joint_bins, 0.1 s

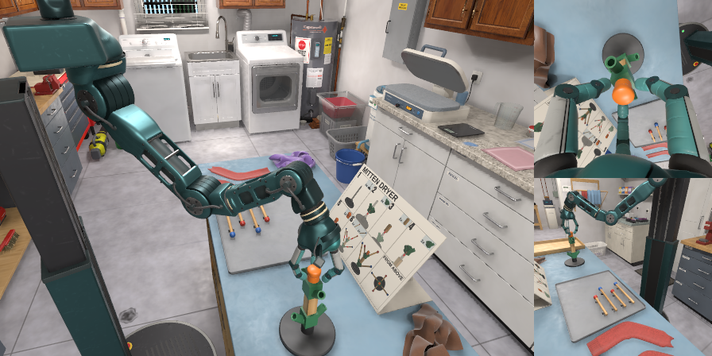R joints 55 43 80 -10 -84 -167, 392 -470 245, 0 0 -100, -35 94 0, 42, tips 0 -29 152, 25 14 152, -25 15 152. Torso joints 806. Base. Camera 7 -872 834, 45 73 -52, 85 -52 1

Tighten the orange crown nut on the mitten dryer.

128 128 128 128 128 128 72 128 128 128 128 128 128 128 128 128 128 128 128 128
